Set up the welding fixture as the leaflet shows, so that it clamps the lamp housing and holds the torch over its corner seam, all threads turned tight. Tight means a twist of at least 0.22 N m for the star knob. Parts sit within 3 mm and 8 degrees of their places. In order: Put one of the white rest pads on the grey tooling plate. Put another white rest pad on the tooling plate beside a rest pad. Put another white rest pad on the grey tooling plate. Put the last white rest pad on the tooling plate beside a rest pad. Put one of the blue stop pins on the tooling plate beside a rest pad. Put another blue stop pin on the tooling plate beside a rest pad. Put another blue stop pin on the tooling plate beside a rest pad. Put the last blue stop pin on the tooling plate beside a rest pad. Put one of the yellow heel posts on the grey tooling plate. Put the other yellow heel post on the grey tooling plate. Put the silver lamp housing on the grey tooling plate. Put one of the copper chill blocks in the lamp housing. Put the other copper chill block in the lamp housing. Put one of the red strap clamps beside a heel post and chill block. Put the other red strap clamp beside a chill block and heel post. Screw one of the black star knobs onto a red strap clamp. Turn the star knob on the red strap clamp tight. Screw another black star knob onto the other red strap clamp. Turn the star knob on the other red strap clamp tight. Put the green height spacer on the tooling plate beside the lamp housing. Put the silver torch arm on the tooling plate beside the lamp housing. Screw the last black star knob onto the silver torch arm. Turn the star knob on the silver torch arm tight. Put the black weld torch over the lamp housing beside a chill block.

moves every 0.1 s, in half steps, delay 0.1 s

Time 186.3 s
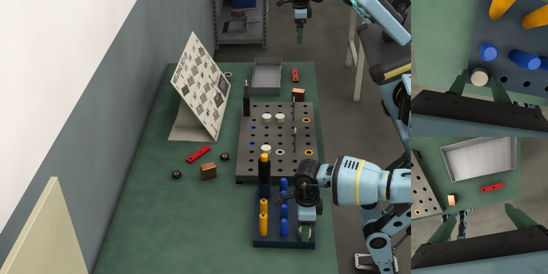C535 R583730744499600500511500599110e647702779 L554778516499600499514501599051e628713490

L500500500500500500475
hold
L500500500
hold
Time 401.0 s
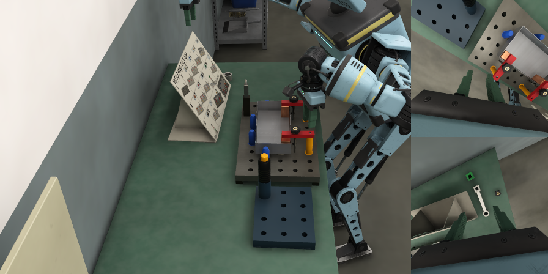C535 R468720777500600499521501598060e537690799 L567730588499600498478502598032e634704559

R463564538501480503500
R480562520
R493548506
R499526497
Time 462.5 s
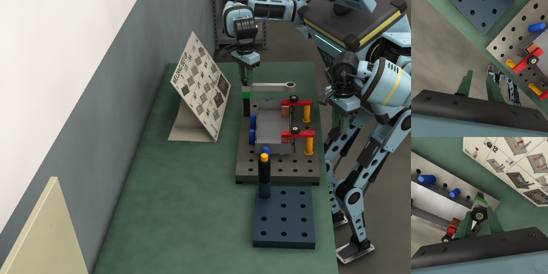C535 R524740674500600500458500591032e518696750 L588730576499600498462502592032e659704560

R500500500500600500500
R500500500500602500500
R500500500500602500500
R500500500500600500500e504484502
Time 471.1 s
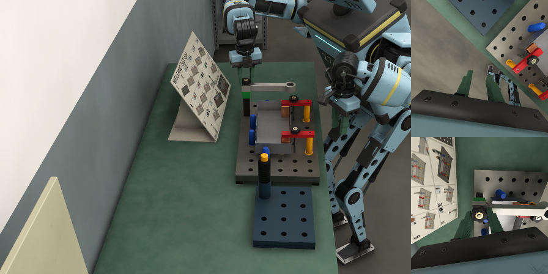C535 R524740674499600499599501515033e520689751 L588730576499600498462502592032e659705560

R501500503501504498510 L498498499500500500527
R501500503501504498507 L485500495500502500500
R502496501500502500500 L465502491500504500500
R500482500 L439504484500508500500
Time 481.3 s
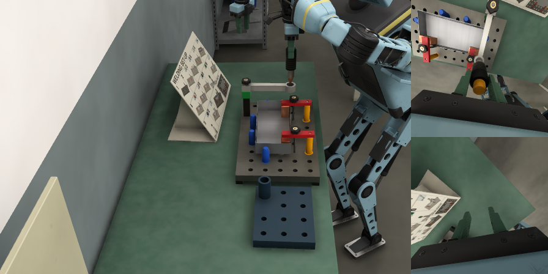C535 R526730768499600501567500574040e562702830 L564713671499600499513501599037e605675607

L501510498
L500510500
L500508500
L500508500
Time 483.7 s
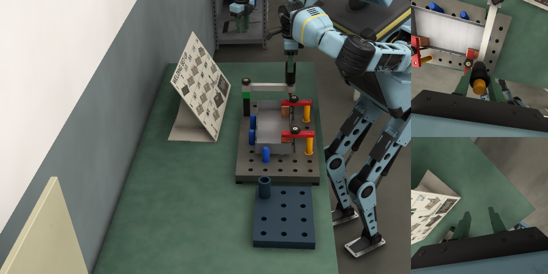C535 R526730768499600501567500574040e562702830 L564727671499600499513501599037e603683604

L500510500
L500508500e500500500
L500506500e503496499
L502502501
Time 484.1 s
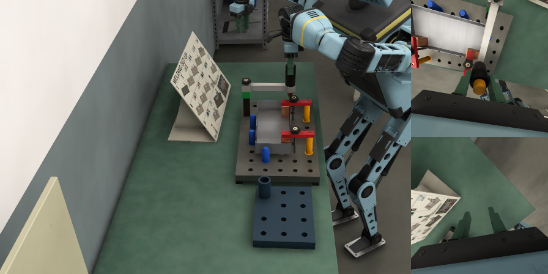C535 R526730768499600501567500574040e562702830 L564729671499600499513501599037e603683604

hold
L500502500501500498500
hold
L500498500500500500500
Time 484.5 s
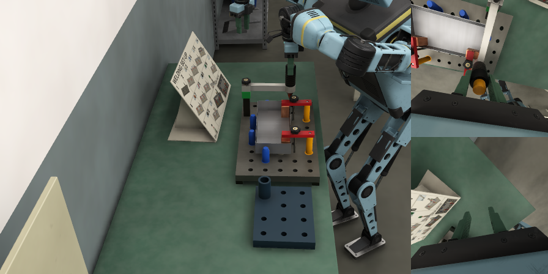C535 R526730768499600501567500574040e562703830 L564729671499600499513501599037e604683604

hold
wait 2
L500500500500500500510
L500500500500500500508
hold
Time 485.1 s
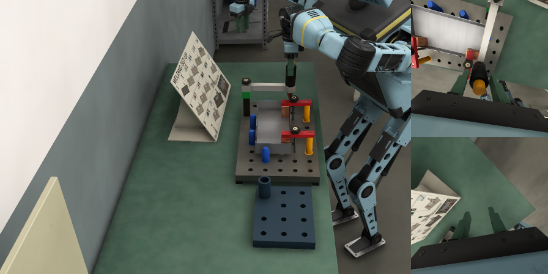C535 R526730768499600500567500574040e562703830 L564729671499600499513501599045e604683604

L500488500
L500472500
L500448500
L500428500
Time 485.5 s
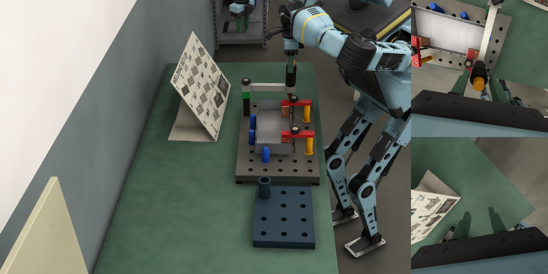C535 R526730768499600501567500574040e562703830 L564723671499600499513501599045e604680605

L506428483
L513442462
L521462437501500498500e539490461
L528482418e554492447
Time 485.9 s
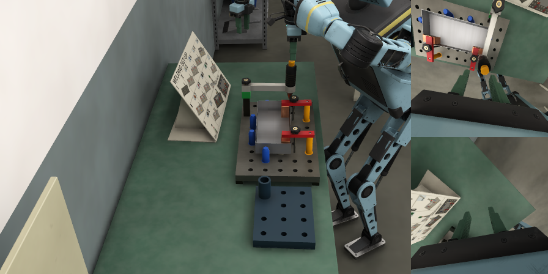C535 R526730768499600500567500574040e562703830 L566710663499600499513501599045e610676601

L530498413e564490445
L528506418e561502446
L522508435e545512459
L514508454
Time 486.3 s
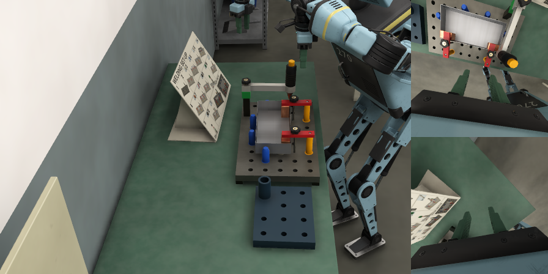C535 R527730768499600500567500574040e562703830 L572710645499600499513501599045e623676589

L507504475
hold
hold
hold
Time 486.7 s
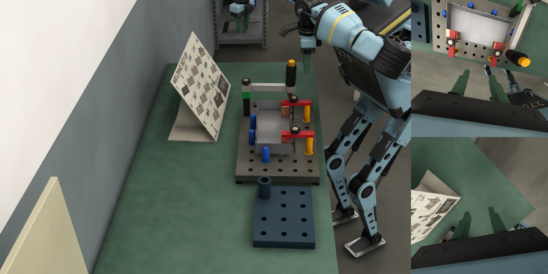C535 R526730768499600500567500574040e562703830 L573711642499600499513501599045e625677587

hold
hold
hold
hold
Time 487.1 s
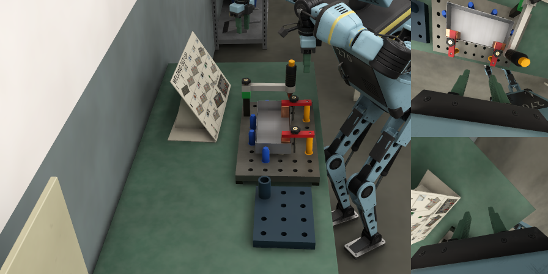C535 R526730768499600501567500574040e562703830 L573711642500600499513501599045e625677587

hold
hold
hold
hold
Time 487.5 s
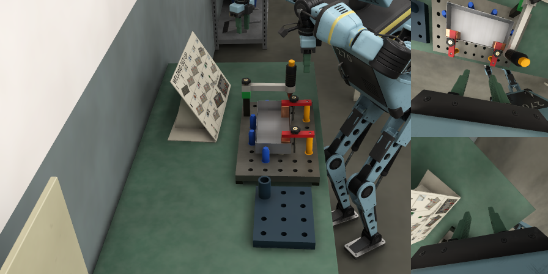C535 R526730768499600501567500574040e562703830 L573711642500600499513501599045e625677587

done
